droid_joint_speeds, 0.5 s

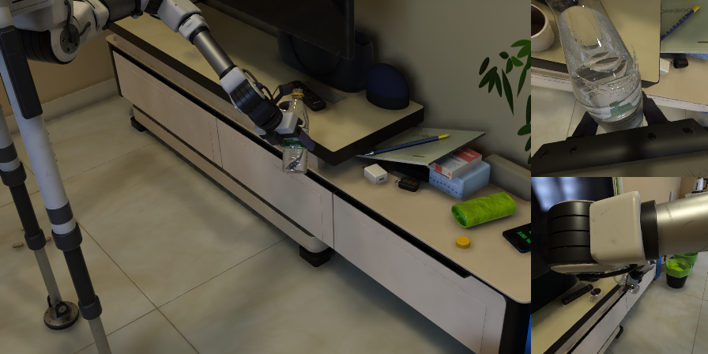R joints -29 88 125 111 148 59 46, 745 -168 105, 58 -8 -81, 31 -90 31, 62. Torso joints 390. Camera -207 -1413 1087, 46 68 -56, 80 -60 -7

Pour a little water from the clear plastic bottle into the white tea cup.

[-0.19, 0.00, 0.06, 0.01, -0.08, -0.18, 0.03, 0.49, 0.000]
